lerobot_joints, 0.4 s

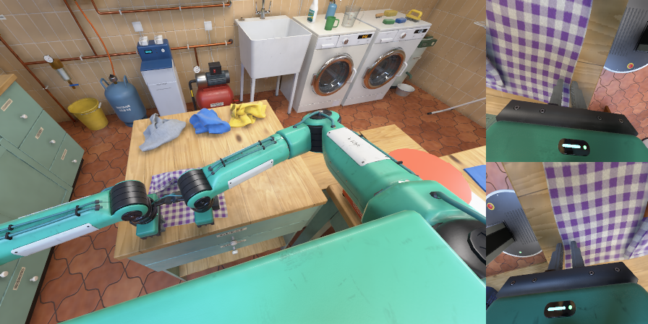R joints 71 16 -99 116 63 -87 18, 394 22 834, 8 -1 -100, 99 -8 9, 16. L joints 59 48 -86 130 57 -87 -11, 404 173 833, 8 0 -100, -100 4 -8, 17. Torso joints 645. Base. Camera 126 -20 1430, 60 -18 -78, -28 -96 0
{"right_j1.pos": 71.2, "right_j2.pos": 15.8, "right_j3.pos": -99.0, "right_j4.pos": 116.5, "right_j5.pos": 62.7, "right_j6.pos": -87.5, "right_j7.pos": 18.0, "right_grip.pos": 15, "left_j1.pos": 59.3, "left_j2.pos": 48.3, "left_j3.pos": -86.2, "left_j4.pos": 130.0, "left_j5.pos": 57.4, "left_j6.pos": -87.3, "left_j7.pos": -10.6, "left_grip.pos": 15, "t1.pos": 645.2, "forward.pos": 0.0, "left.pos": 0.0, "turn_left.pos": 0.0}

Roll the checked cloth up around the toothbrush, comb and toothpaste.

{"right_j1.pos": 71.2, "right_j2.pos": 15.8, "right_j3.pos": -98.8, "right_j4.pos": 115.5, "right_j5.pos": 62.9, "right_j6.pos": -87.3, "right_j7.pos": 17.5, "right_grip.pos": 7, "left_j1.pos": 59.4, "left_j2.pos": 48.3, "left_j3.pos": -86.0, "left_j4.pos": 129.2, "left_j5.pos": 57.2, "left_j6.pos": -86.7, "left_j7.pos": -11.3, "left_grip.pos": 8, "t1.pos": 644.9, "forward.pos": 0.2, "left.pos": -0.1, "turn_left.pos": 0.0}
